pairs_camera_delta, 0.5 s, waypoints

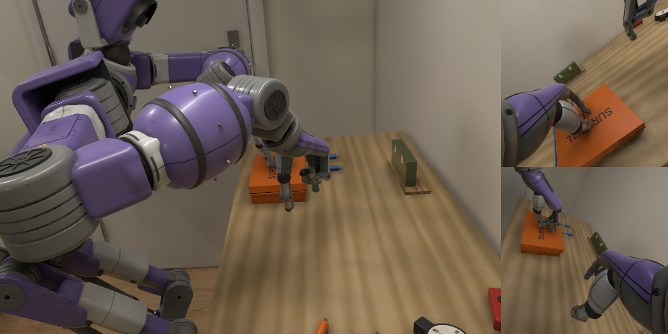R 90 46 725, 11 91 41, 68 -37 63, 39, tips 15 9 124, 15 84 126, 6 43 74, -10 41 66. L 51 -11 964, 12 91 41, -98 5 18, 5, tips 16 -44 124, 21 -80 125, 4 -50 125, -13 -51 122. Base. Camera 451, -11 -91 -41

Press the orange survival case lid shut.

R: position x=+0 y=+0 z=+0 grip=-1 thumb thumb_x=+0 thumb_y=+0 thumb_z=+0 index index_x=+0 index_y=+0 index_z=+0 middle middle_x=+0 middle_y=+0 middle_z=+0 ring ring_x=+0 ring_y=+0 ring_z=+0 | L: position x=+0 y=+7 z=+3 rotation rx=+0.1 ry=-0.2 rz=+0.4 grip=-3 thumb thumb_x=-1 thumb_y=+1 thumb_z=+1 index index_x=+0 index_y=+9 index_z=+0 middle middle_x=+0 middle_y=+0 middle_z=+0 ring ring_x=+0 ring_y=-1 ring_z=+0
